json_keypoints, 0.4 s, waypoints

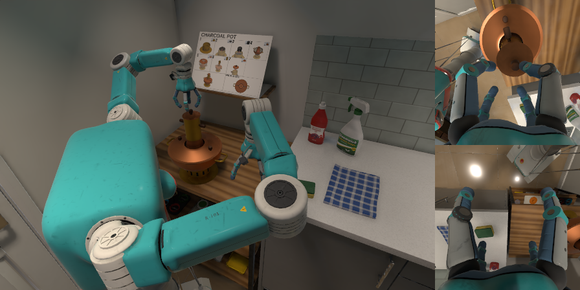R 417 -32 343, 0 0 -100, 0 100 0, 126, tips 0 -73 123, 72 0 123, 0 72 123, -72 0 123. L 295 404 401, -1 0 -100, 30 95 0, 55, tips 0 35 123, 34 0 123, 0 -34 124, -34 0 123. Base. Camera 162 -586 882, 20 79 -58, 96 -29 -6
{"right": {"points": [417.5, -31.8, 463.4, 417.3, -104.8, 343.4, 417.2, 41.3, 343.4], "thumb": [0.0, -72.6, 123.2], "index": [72.4, 0.0, 123.3], "middle": [0.0, 72.4, 123.3], "ring": [-72.4, 0.0, 123.3]}, "left": {"points": [295.5, 403.6, 520.8, 305.7, 439.9, 400.8, 283.4, 368.0, 400.8], "thumb": [0.0, 34.7, 123.3], "index": [33.9, 0.0, 123.0], "middle": [0.0, -33.9, 123.6], "ring": [-33.9, 0.0, 123.3]}, "base": [0.0, 0.0, 0.000]}

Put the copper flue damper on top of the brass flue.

{"right": {"points": [417.4, -31.9, 463.5, 417.3, -105.0, 343.5, 417.1, 41.1, 343.5], "thumb": [0.0, -72.5, 123.2], "middle": [0.0, 72.3, 123.3]}, "left": {"points": [253.3, 331.9, 546.9, 269.9, 384.1, 426.9, 233.2, 280.7, 427.0], "thumb": [0.0, 51.8, 123.2], "index": [51.4, 0.0, 122.9], "middle": [0.0, -51.4, 123.5], "ring": [-51.2, 0.0, 123.2]}}
